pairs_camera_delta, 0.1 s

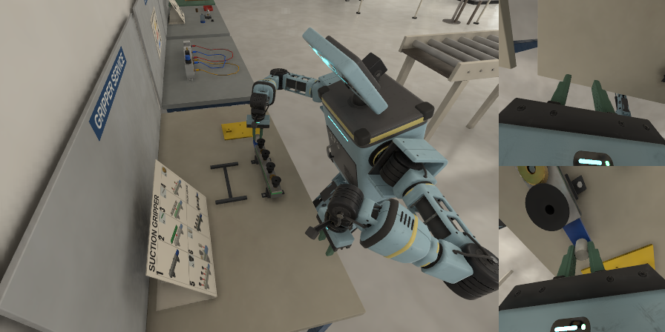R 42 -150 1274, -1 71 71, -100 -2 1, 22. L 230 236 742, -1 71 71, -24 -69 69, 40. Base. Camera 877, 1 -71 -70

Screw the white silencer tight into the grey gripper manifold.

R: position x=-1 y=+1 z=+1 rotation rx=+0.0 ry=+2.0 rz=+2.0 grip=+15 | L: position x=+0 y=+0 z=+0 | base forward=+0 left=+0 turn_left=+0.0
